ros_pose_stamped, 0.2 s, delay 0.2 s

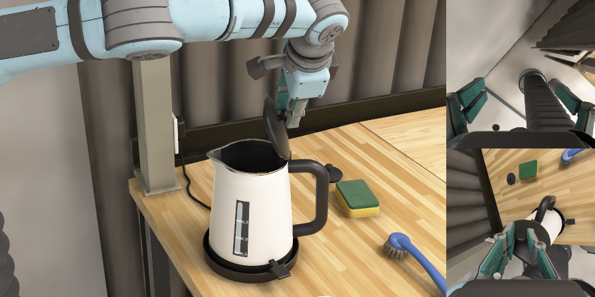R 391 -578 1214, 44 27 -86, -70 -49 -51, 23. L 551 211 1299, 0 0 -100, 0 -100 0, 120. Camera -447 -845 1654, 78 36 -51, 42 -91 0
right_pose: {position: {x: 0.3915, y: -0.5778, z: 1.2142}, orientation: {x: -0.854, y: 0.448, z: -0.136, w: 0.229}}
right_gripper: {position: 0.0235}
left_pose: {position: {x: 0.5505, y: 0.2110, z: 1.2987}, orientation: {x: -1.000, y: 0.000, z: -0.001, w: 0.000}}
left_gripper: {position: 0.1200}

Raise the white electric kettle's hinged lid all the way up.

right_pose: {position: {x: 0.3992, y: -0.5980, z: 1.2136}, orientation: {x: -0.813, y: 0.506, z: -0.150, w: 0.244}}
right_gripper: {position: 0.0206}
left_pose: {position: {x: 0.5513, y: 0.2118, z: 1.2981}, orientation: {x: -1.000, y: 0.000, z: 0.000, w: 0.000}}
